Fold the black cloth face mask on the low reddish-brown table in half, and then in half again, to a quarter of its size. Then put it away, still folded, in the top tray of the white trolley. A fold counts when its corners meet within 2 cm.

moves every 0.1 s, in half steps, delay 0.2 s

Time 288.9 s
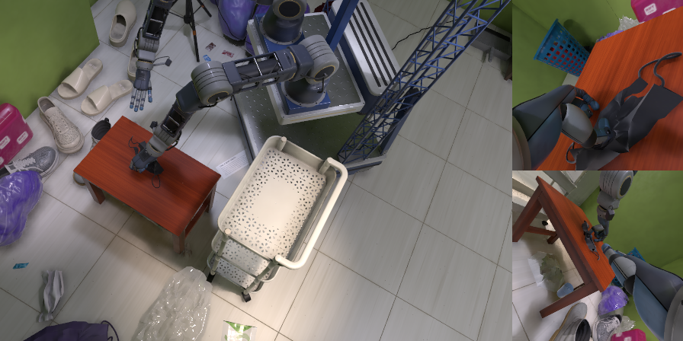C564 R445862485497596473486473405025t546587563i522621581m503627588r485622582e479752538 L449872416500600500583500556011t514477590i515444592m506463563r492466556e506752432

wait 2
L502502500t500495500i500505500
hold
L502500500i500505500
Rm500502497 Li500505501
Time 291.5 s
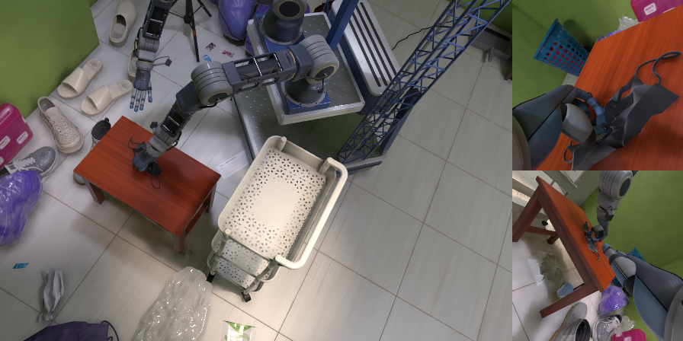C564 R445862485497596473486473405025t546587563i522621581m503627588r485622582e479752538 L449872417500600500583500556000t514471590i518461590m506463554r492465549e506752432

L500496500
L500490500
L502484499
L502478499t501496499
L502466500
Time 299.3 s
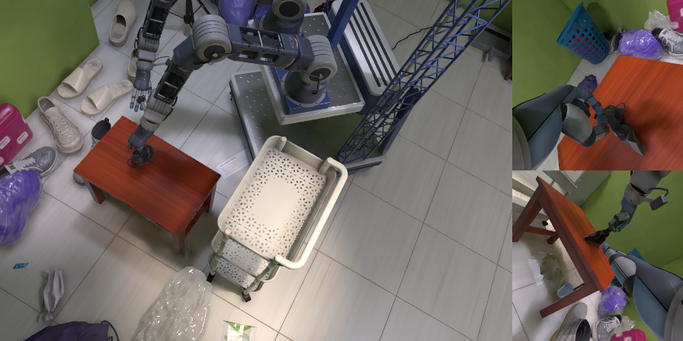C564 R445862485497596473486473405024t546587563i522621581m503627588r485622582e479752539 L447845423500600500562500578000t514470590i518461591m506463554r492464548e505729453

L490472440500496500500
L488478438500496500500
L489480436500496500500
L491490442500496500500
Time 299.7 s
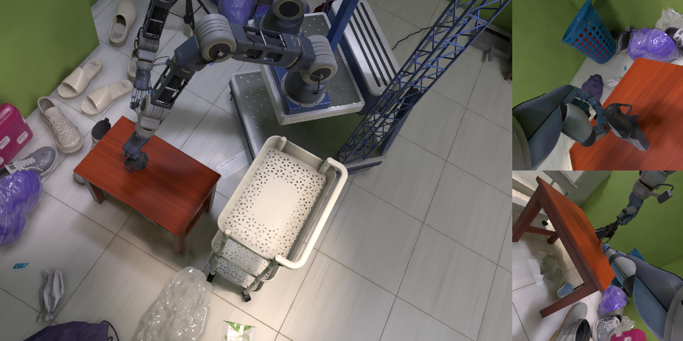C564 R445862485497596473486473405024t546587563i522621581m503627589r485622582e479752539 L444838410500600500560500580000t514470590i518461591m506463554r492464548e507726449

L495502452500496502500
L501518478
L506532501
L510540517500500500500
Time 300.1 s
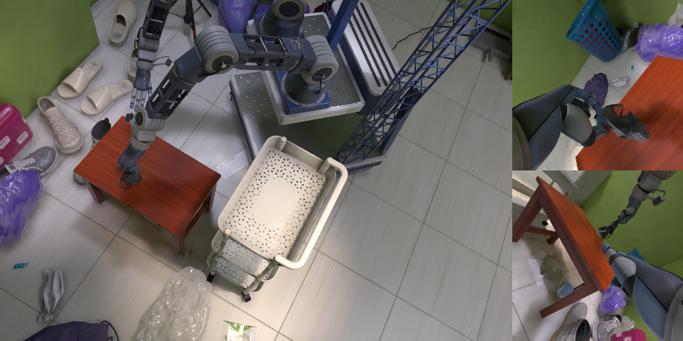C564 R445862485496596473486473405024t546587563i522621581m503627589r485622582e479752539 L443839400499600500558500581000t514470590i518461591m506463554r492464548e507730442

L513538522
L516534528
L517530531
L521530534
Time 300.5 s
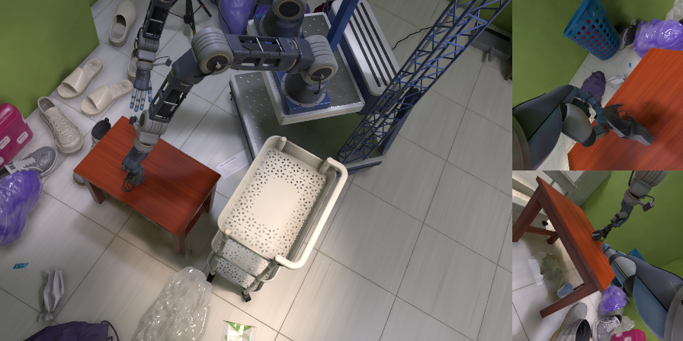C564 R445862485497596473486473405024t546587563i522621581m503627589r485622582e479752539 L446848404499600500558500581000t514470590i518461591m506463554r492464548e505735446

L521530534
L521530534
L521528532
L521528532
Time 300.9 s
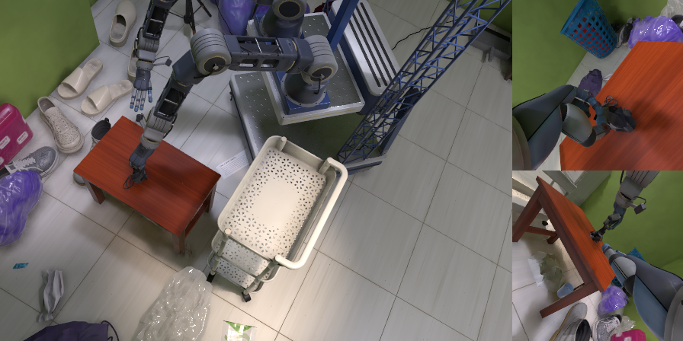C564 R445862485497596473486473405024t546587563i522621581m503627589r485622582e479752539 L450855412499600500558500581000t514470590i518461591m506463554r492464548e504737447

L519526533
L519526531
L519524531
L519524531
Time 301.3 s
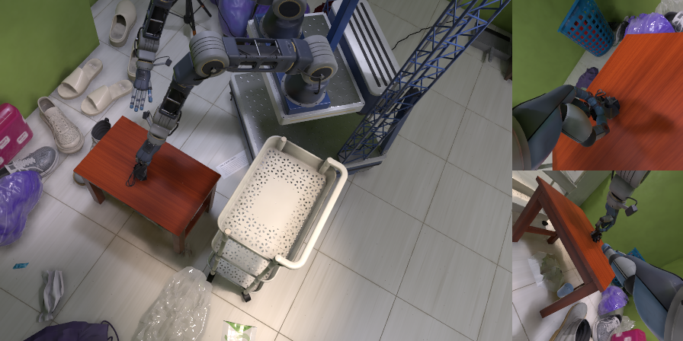C564 R445862485497596473486473405024t546587563i522621581m503627588r485622582e479752539 L454861419499600500558500581000t514470590i518461591m506463554r492464548e503740447

L519524531
L519524531
L519524531
L517520525
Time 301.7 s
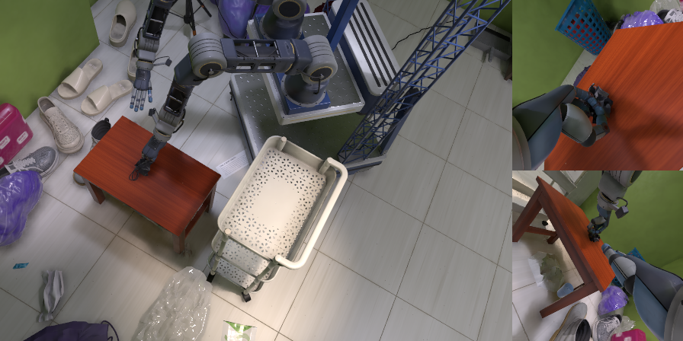C564 R445862485497596473486473405024t546587563i522621581m503627588r485622582e479752539 L458867426499600500558500581000t514470590i518461591m506463554r492464548e502743449

L510512517
L506504510
hold
hold
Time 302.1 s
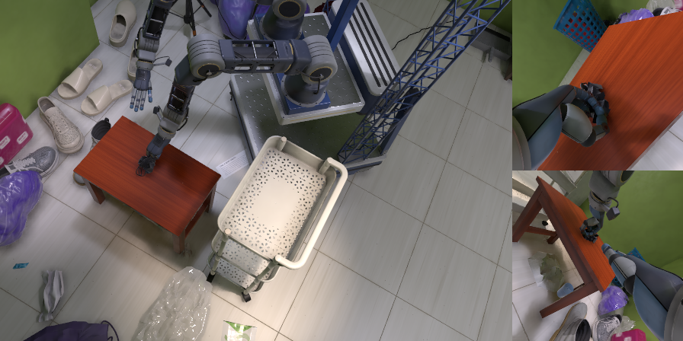C564 R445862485497596473486473405025t546587563i522621581m503627588r485622582e479752539 L460870430499600500558500581000t514470590i518461591m506463554r492464548e501746450

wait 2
Lt501497499i500503498m500500501
Lt501501500i499496500m500500504r500501503
Lt500506501i498486501m500500505r500501505
Lt500508502i497483501
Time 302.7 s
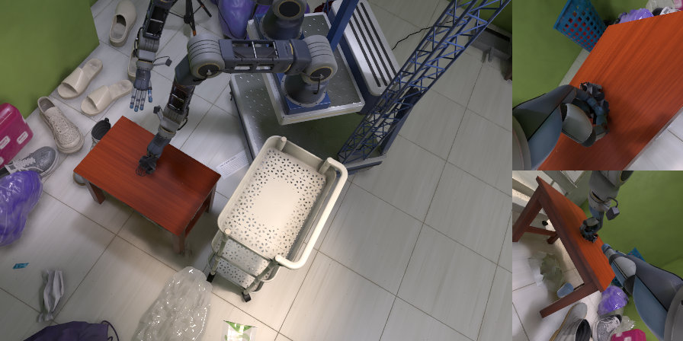C564 R445862485497596473486473405025t546587563i522621581m503627588r485622582e479752539 L460870430499600500558500581000t514470590i517460591m506463555r492465549e501746450

Lt500507501m499500505r500501504
Lr500501503
Lt500501499i500498500
Li500499500m500500501
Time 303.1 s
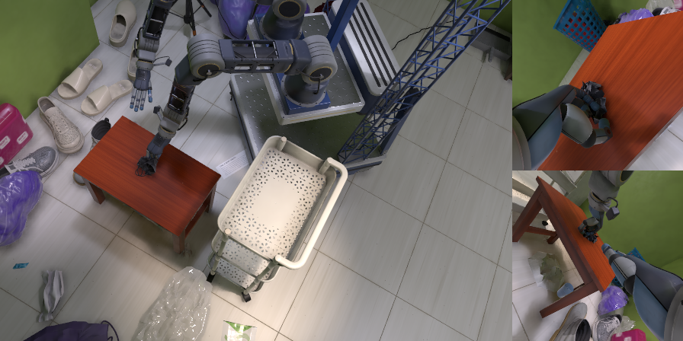C564 R445862485497596473486473405025t546587563i522621581m503627588r485622582e479752539 L460870430499600500558500581012t514478591i514444592m505463562r492466555e501746450

hold
hold
L502494500
Rm500502497 L503488503
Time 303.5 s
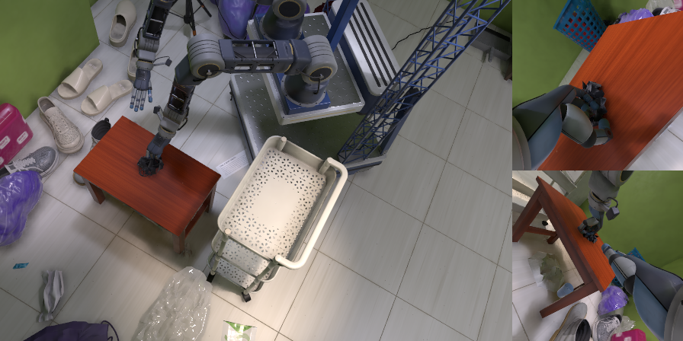C564 R445862485497596473486473405025t546587563i522621581m503627588r485622582e479752539 L460870430499600500558500581012t514478590i514443592m505463562r492466555e501746450

L503478505
L505470505
Rm500502497 L505466495503500497500
L505462481508502494500
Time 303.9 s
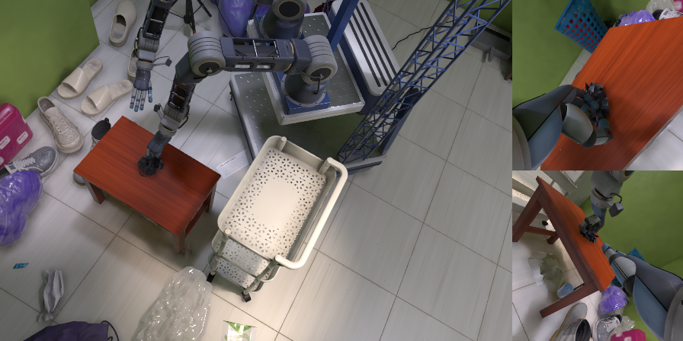C564 R445862485497596473486473405025t546587563i522621581m503627588r485622582e479752539 L461866431499600500558500581012t514478590i514443592m505463562r492466555e502742451

L505460462513504491500
L502462447515504487500
L501466443518504486500
L503472453515504487500
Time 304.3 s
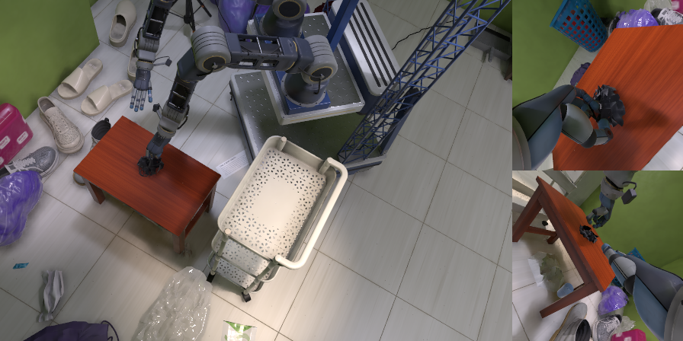C564 R445862485497596473486473405024t546587563i522621581m503627589r485622582e479752539 L462858423506599508559490580012t514478590i514443592m505463562r492466555e505733447

L503478462513504491500
L499476461512504493500
L498468450515504489500
L499464446515504487500
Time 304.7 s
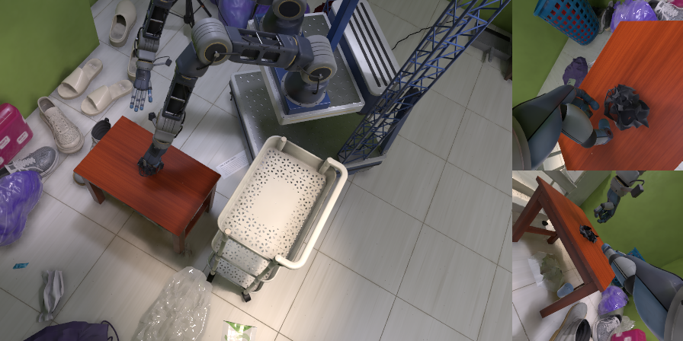C564 R445862485497596473486473405024t546587563i522621581m503627589r485622582e479752539 L463853414515597519560476576012t514478590i514443592m505463562r492466555e503733456

L503472451513504487500
L505480464511502490500
L502488482
hold
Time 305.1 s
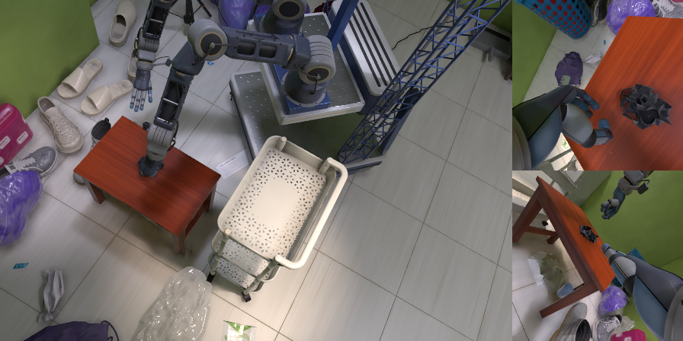C564 R445862485496596473486473405024t546587563i522621581m503627589r485622582e479752539 L463847404524593528560463571012t514478590i514443592m505463562r492466555e501738458

hold
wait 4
L501500502500510502500
L501502504500520502500
L501502506500528502500
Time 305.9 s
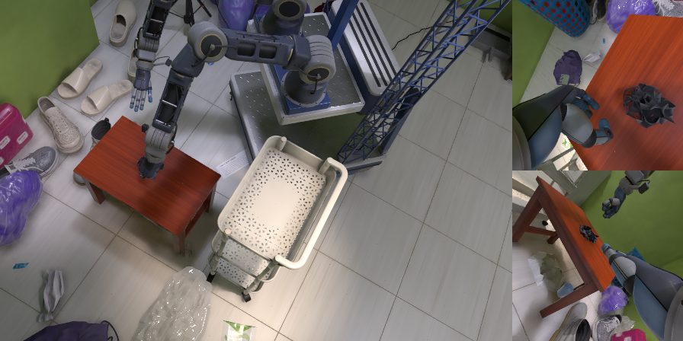C564 R445862485497596473486473405024t546587563i522621581m503627588r485622582e479752539 L463847404524593528560463571012t514478590i514443592m505463562r492466555e502738456

L499502512499534504500
L501502513501538506500
L502502511501538506500e513484464
L502502511499536504500e511490470
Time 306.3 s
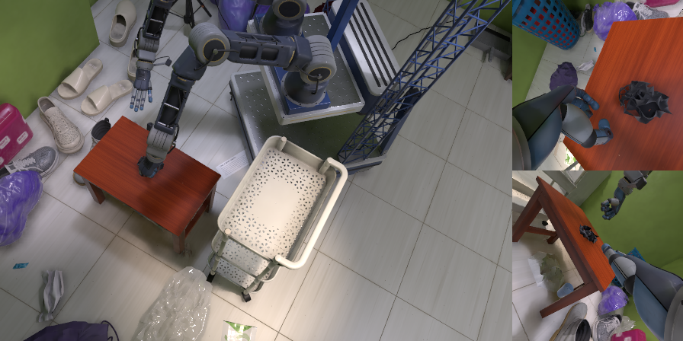C564 R445862485497596473486473405024t546587563i522621581m503627588r485622582e479752539 L463848405528594522576465555012t514478590i514443592m505463562r492466555e504734449

L499502512499536504500e512492466
L502502511499538504500
L502502511499538504500
L501504513501536504500
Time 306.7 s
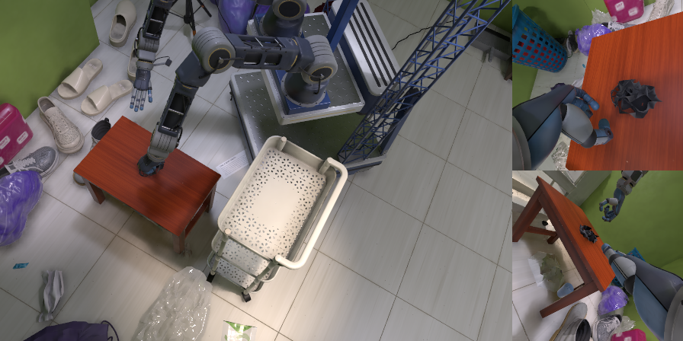C564 R445862485497596473486473405025t546587563i522621581m503627588r485622582e479752539 L463849407530595513589468531012t514478590i514443592m505463562r492466555e507731442

L501502513501536506500
L502502511499536506500
L502502511499536504500
L502504511499538504500
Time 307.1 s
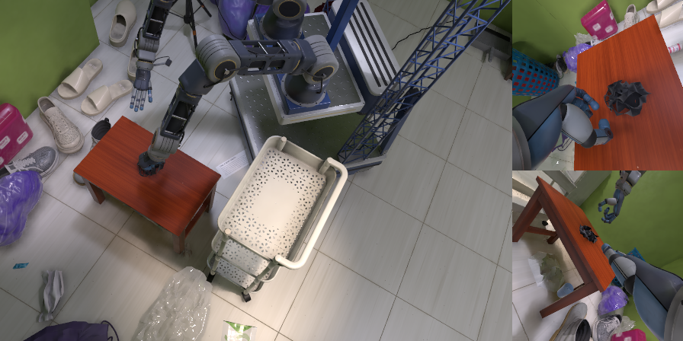C564 R445862485497596473486473405025t546587563i522621581m503627588r485622582e479752539 L463850410529596504596471505012t514478590i514443592m505463562r492466555e510730434

L502504511499538504500
L502504511501536504500
L502504511501536504500
L502506511501536506500e503512486
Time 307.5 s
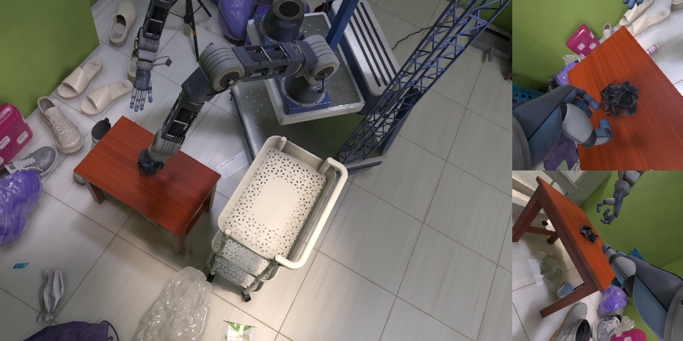C564 R445862485497596473486473405025t546587563i522621581m503627588r485622582e479752539 L463851412526596495594474478012t514478590i514443592m505463562r492466555e512732429

L502508511502536507500
L502512511506536508500
L502514511508534510500
L502516511509534513500
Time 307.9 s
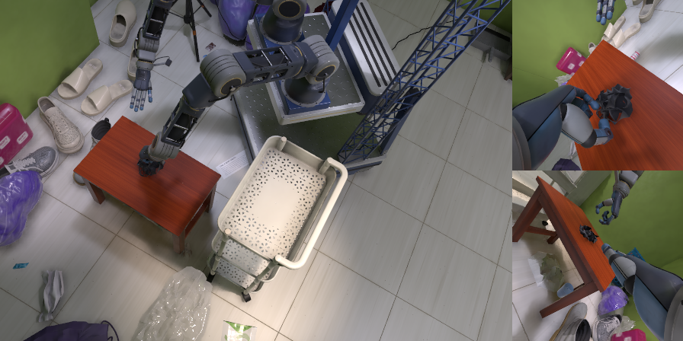C564 R445862485497596473486473405025t546587563i522621581m503627588r485622582e479752539 L463853414520598490585478452012t514478590i514443592m505463562r492466555e513735425

L498516510509534513500
L500518508510534511500
L500520508508532510500
L501522506506528508500
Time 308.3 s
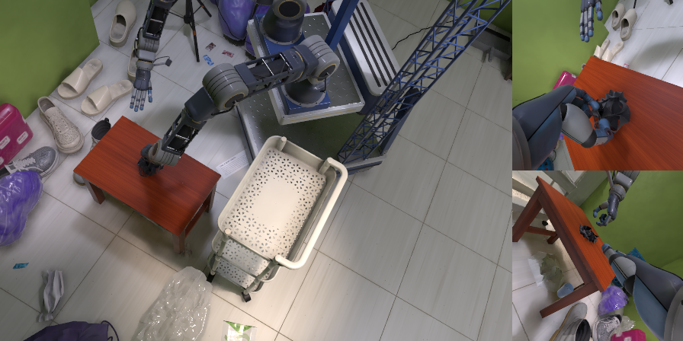C564 R445862485497596473486473405025t546587563i522621581m503627588r485622582e479752539 L462857416509599493571489431012t514478590i514443592m505463562r492466555e516742419

Rm500502497 L499524506506522508500
L499528504
L502530500
Rm500502497 L502526500500500500500
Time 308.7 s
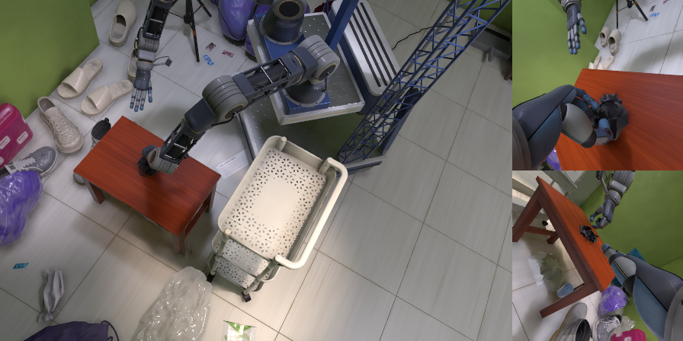C564 R445862485497596473486473405025t546587563i522621581m503627588r485622582e479752539 L462863418502600497557497418012t514478590i514443592m505463562r492466555e516750416

L500518500
L500508500
hold
hold
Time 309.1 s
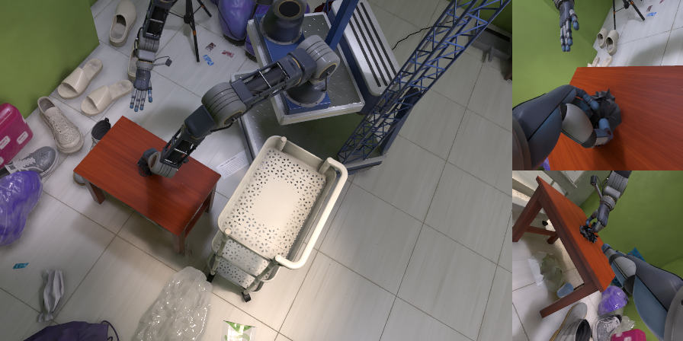C564 R445862485497596473486473405024t546587563i522621581m503627588r485622582e479752539 L462868418502600497557497418012t514478590i514443592m505463562r492466555e516755416

hold
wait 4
L500500502t500495500i500505500
L500502502
L502502500i501505500
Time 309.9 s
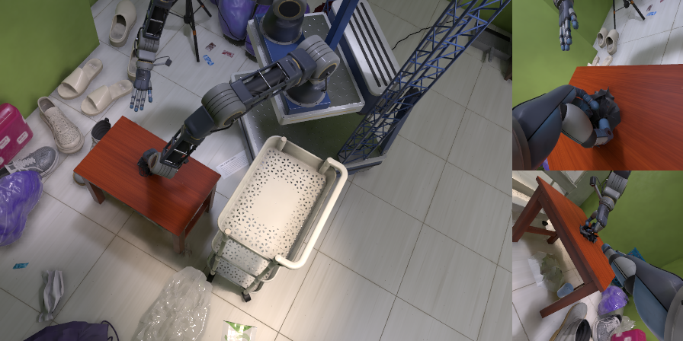C564 R445862485497596473486473405024t546587563i522621581m503627588r485622582e479752539 L462868418502600497557497418011t514477591i514444592m505463562r492466555e516755416

Li501505500
Li501505500
Lt500504500i500505500
Lt500504500i500505500
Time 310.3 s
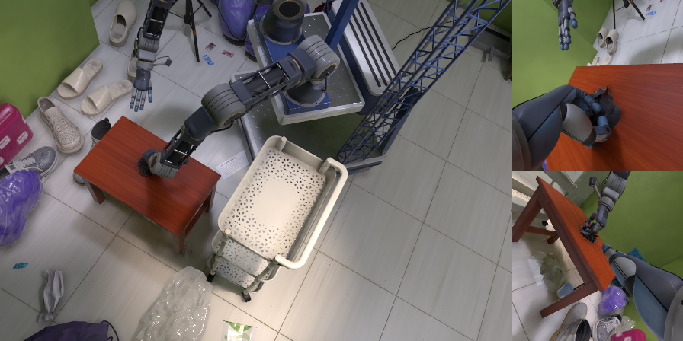C564 R445862485497596473486473405024t546587563i522621581m503627588r485622582e479752539 L462869418502600497557497418003t514473591i515450592m505463562r492466555e516755416

Li500505499
Li501505499
Li501505499
Li500504499
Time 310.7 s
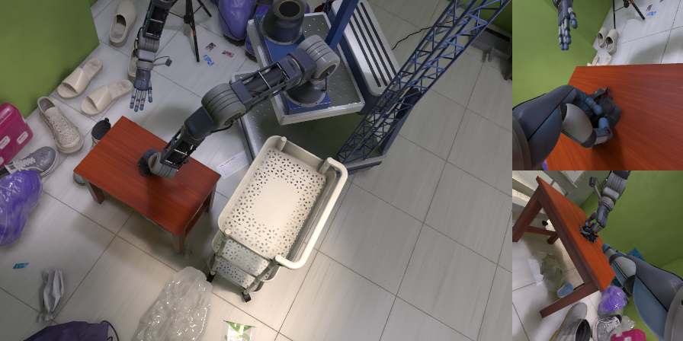C564 R445862485497596473486473405024t546587563i522621581m503627588r485622582e479752539 L462869418502600497557497418004t514477590i516456592m505463562r492466555e516755416

Lt500499500i500501500
Lt501496499i501502499m500500499r500500499
Lt500496500i500502499m501500500r499500500
Lt500495500i500502499m500500501
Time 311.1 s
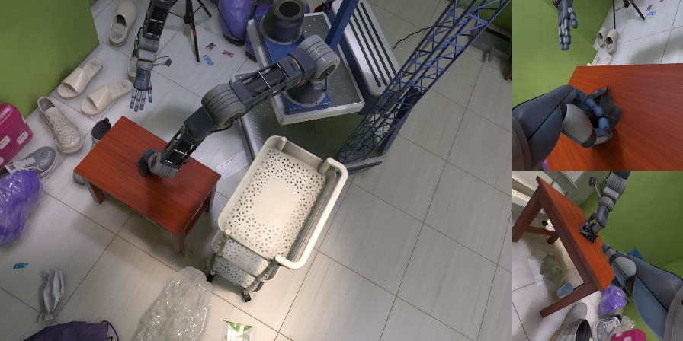C564 R445862485497596473486473405025t546587563i522621581m503627588r485622582e479752539 L462869418502600497557497418001t514475590i517459591m505463562r492466555e516755416

Lt500495501m500500501r500500501
L500490500t500494500
L500482500t500494500
L500474500t500494500
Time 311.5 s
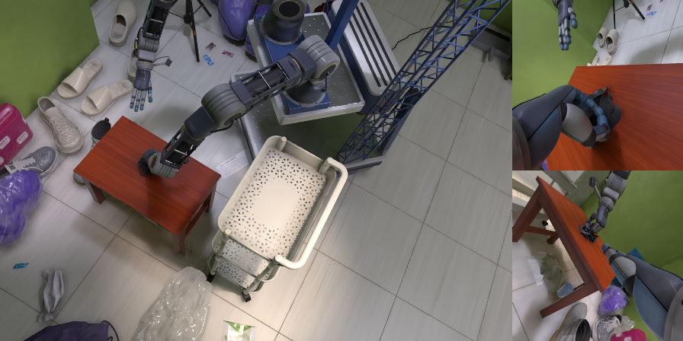C564 R445862485497596473486473405025t546587563i522621581m503627588r485622582e479752539 L462868418502600497557497418000t514470591i517460591m505463563r491467556e516755416

L498468500t500494499
L491456502498494500500t501493499e497460514
L484444506499486498500t501497498i500500499e492450523
L477430511499478498500t501496497i500502498m500500499r500500499
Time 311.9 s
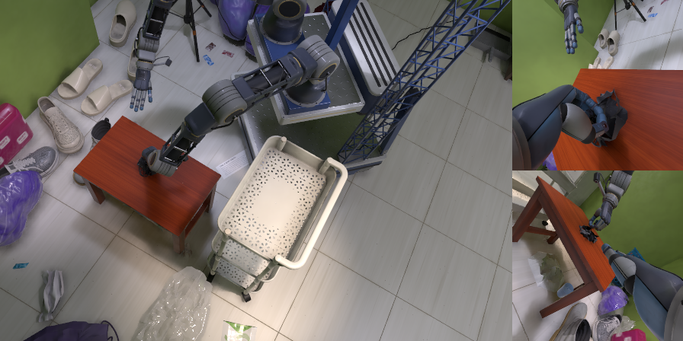C564 R445862485497596473486473405025t546587563i522621581m503627588r485622582e479752539 L461861418502600497558496419000t514467592i516458592m505463563r492466556e516748417

L472422514497472497500t501494496i501504497m500500497r500500498
L470420515497470495500t501493496i501506497r500500497
L470420515497470495500m500500497
L470418513497470495500m500500497r500500498
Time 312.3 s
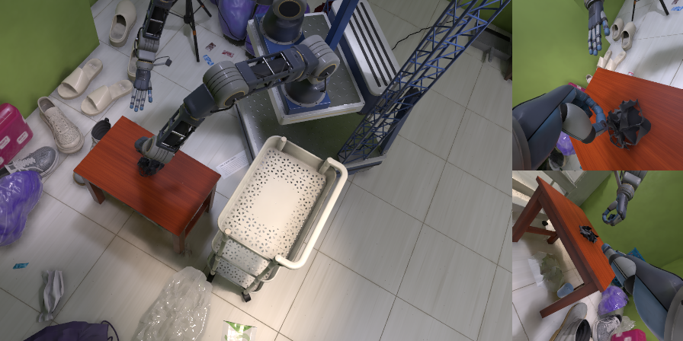C564 R445862485497596473486473405025t546587563i522621581m503627588r485622582e479752538 L455845420506600496573493432000t514466591i516458591m505463561r492466554e515733423

L468418515497468495500r500500498
L468420515497468495500m500500497r500500498
L468420513495470497500r500500498
L474432512497476497500m500500497r500500498
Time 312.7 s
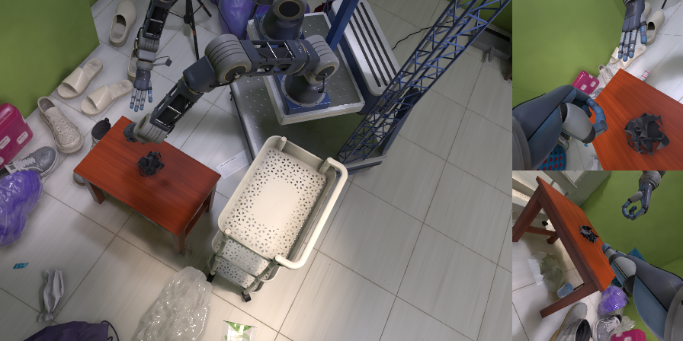C564 R445862485497596473486473405025t546587563i522621581m503627588r485622582e479752539 L448828423510599495587489452000t514466591i516458592m505463557r492466551e515720434

L483450510499482498500r500500498
L491472504499490498500m500500498r500499498
L498488501m500499498
L500498500500498500500r500499499
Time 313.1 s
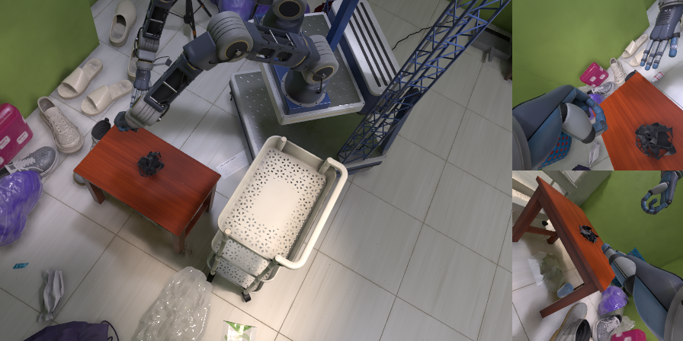C564 R445862485497596473486473405025t546587563i522621581m503628588r485622582e479752538 L443817425513599495593486465000t514466591i516458592m506463554r492466549e515714443

Lr500499499
L502500500
L509514498500508502500t501497497i500502497m500501501r500500501e496510491
Rm500501498 L518536494501516502500t501505500i499494499m500501503r500501504
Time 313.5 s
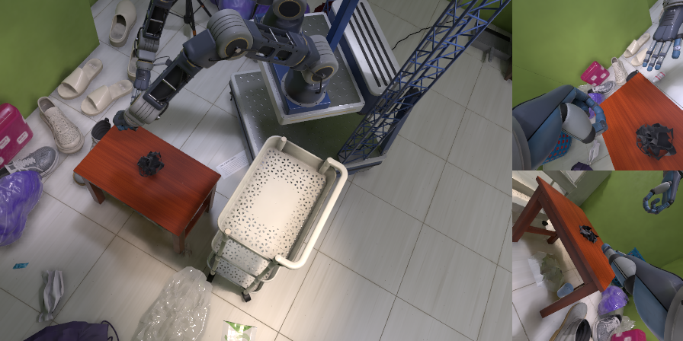C564 R445862485497596473486473405025t546587563i522621581m503628587r485622582e479752539 L443817425513599495593486466000t514466591i516458592m506462553r492465548e515714443

L527558490503524503500t500511500i498487500m500502506r500501507
Rm500502497 L534572488503530505500t500512501i498486501m500501507r500501506
Rm500502497 L536578486503532505500t500508500i499491501
L536578486505534505500m500499504
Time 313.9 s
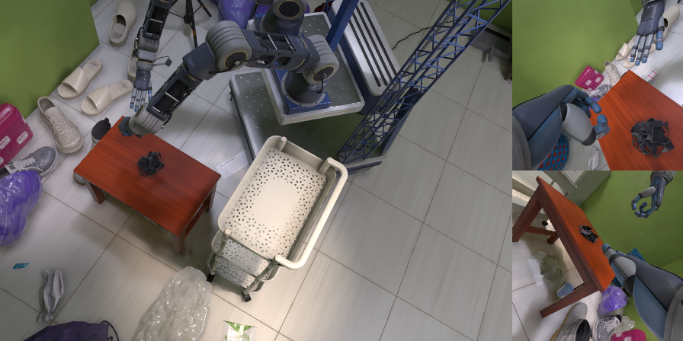C564 R445862485497596473486473405024t546587563i522621581m503627589r485622582e479752538 L448829423510599495586489450006t514475591i515447591m506464559r492466554e515720434

L536578486505534505500r500500501
L537578484503532505500e500568457
L537580484503532505500e498572465
L534578486503532505500e500576467
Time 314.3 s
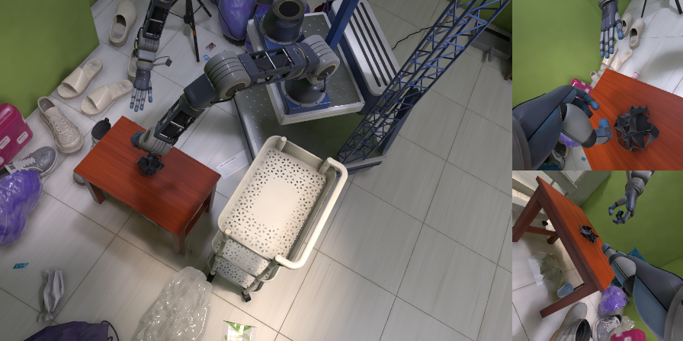C564 R445862485496596473486473405024t546587563i522621581m503626589r485622582e479752539 L456847420505600496571493430012t514478591i514443592m506463562r492466555e516734422

L525566492503524505500e501564478
L514550495501512502500
L507540498
L502536500
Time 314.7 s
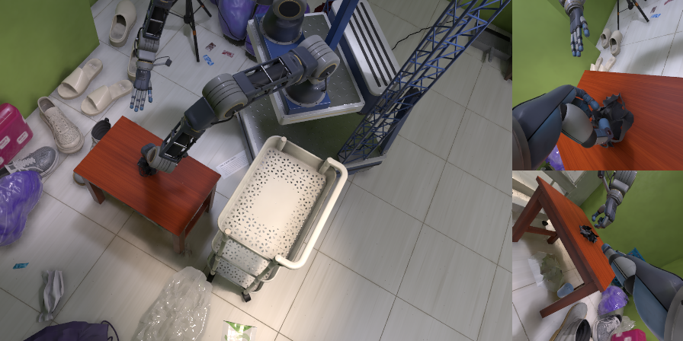C564 R445862485496596473486473405024t546587563i522621581m503626589r485622582e479752539 L461862418502600497557497418012t514478591i514443592m506463563r492466556e516748417

L500528502500500500500
L500518500
L502508500
L502502500
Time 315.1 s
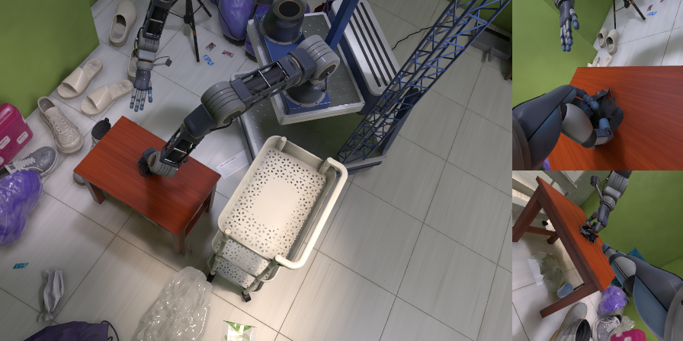C564 R445862485497596473486473405024t546587563i522621581m503626589r485622582e479752538 L461868418502600497557497418012t514478591i514443592m506463563r492466556e515755416

hold
hold
Lt500497500i500504500
Lt500495500i500505500
Li500505500
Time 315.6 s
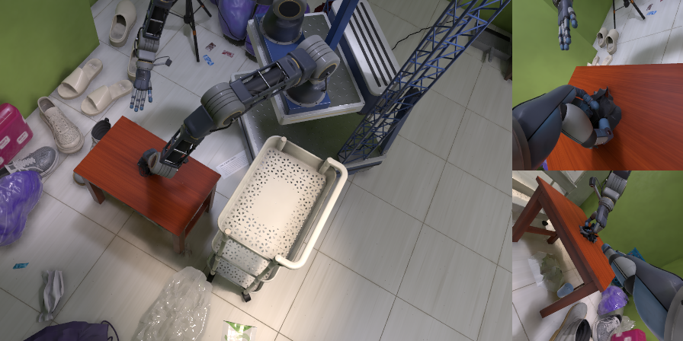C564 R445862485497596473486473405024t546587563i522621581m503626589r485622582e479752539 L461869418502600497557496418011t514478591i514444592m506463563r492466556e515755416

Li501505500
Li501505500
Lt500499500i501505500
Lt500498500i500505500
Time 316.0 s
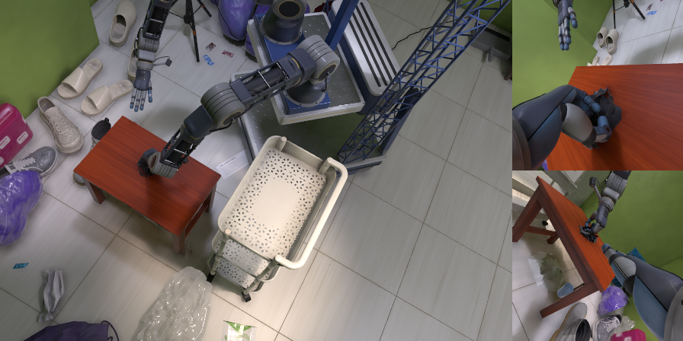C564 R445862485497596473486473405024t546587563i522621581m503626589r485622582e479752539 L461869418502600497557496418003t514473591i515451592m506463563r492466556e515755416

Lt500497500i500505500
Lt500496500i500505499
Lt500496500i501505499
Lt500495500i501505499
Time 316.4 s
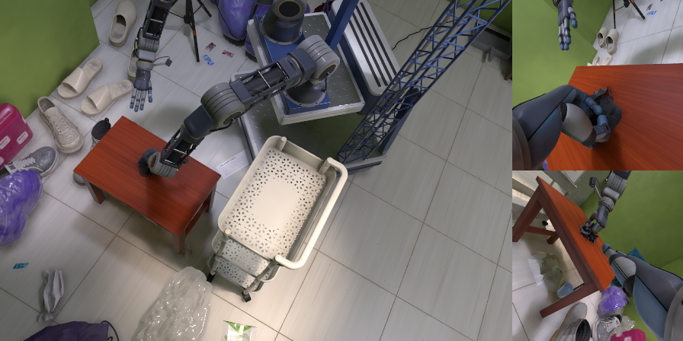C564 R445862485497596473486473405024t546587563i522621581m503627589r485622582e479752539 L461869418502600497557496418000t514470591i516457592m506463563r492466556e515755416

Lt500495500i501503499
Lt500495499
Lt501498498i500501498
Lt501496497i500503497m500500498r500500499
Lt502492495i501506495m500500497r500500497
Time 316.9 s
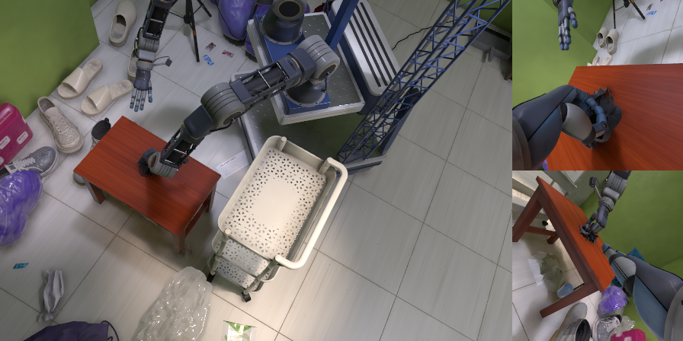C564 R445862485497596473486473405024t546587563i522621581m503627589r485622582e479752539 L461869418502600497557496418000t514467591i517458592m506463563r492466556e515755416

hold
L500492500t501493496m500500497r500500498
L500484500t501493496m500500497r500500498
L500474498r500500498
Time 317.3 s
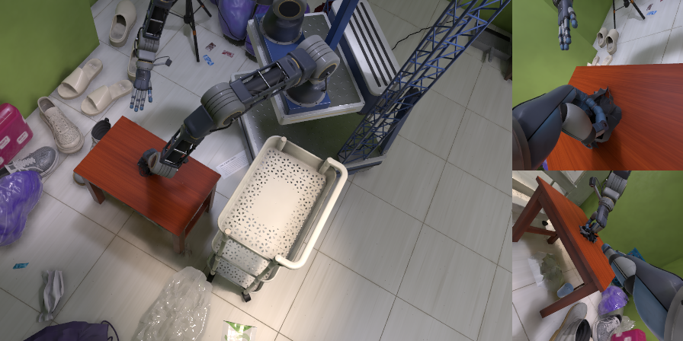C564 R445862485497596473486473405024t546587563i522621581m503627588r485622582e479752539 L461868418502600497557496418000t514466590i516458591m506463559r492466553e515755416

L500468498m500500497r500500498
L493454502500494500500r500500498
L486442507499486498500m500500498r500500498
L477430511497478495500m500500498r500499498
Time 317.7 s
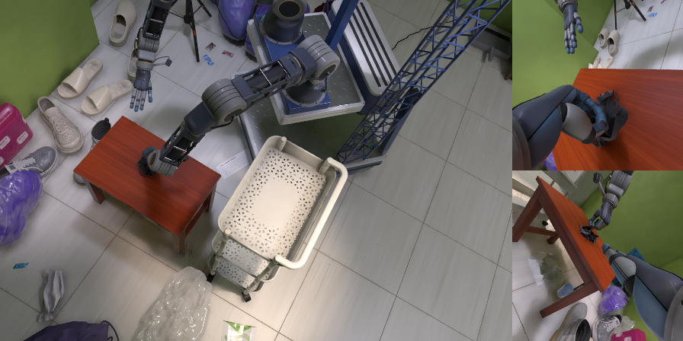C564 R445862485497596473486473405024t546587563i522621581m503627588r485622582e479752539 L461861418502600497559496419000t514466590i516458591m506463556r492466550e516748417

L471424511497472495500m500500498r500499498
L468420513497470497500
L470418515497468497500m500499499r500499499e495432546
L470418515497468495500r500499499
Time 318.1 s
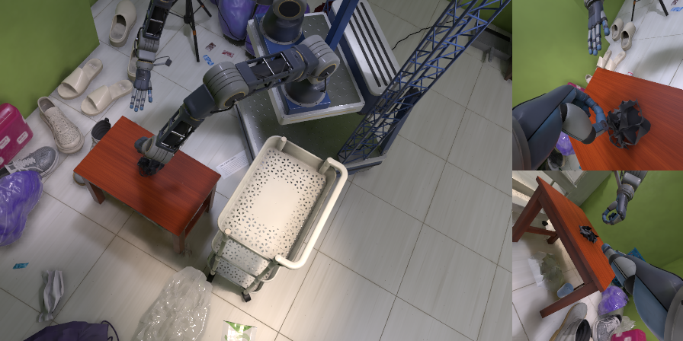C564 R445862485497596473486473405025t546587563i522621581m503627588r485622582e479752538 L455845420506600496573493432000t514466590i516458591m506463554r492465548e515734423

L468420515497470495500
Rm500502497 L468420513497470495500r500499499
L470420513497470495500
L474432512497474497500
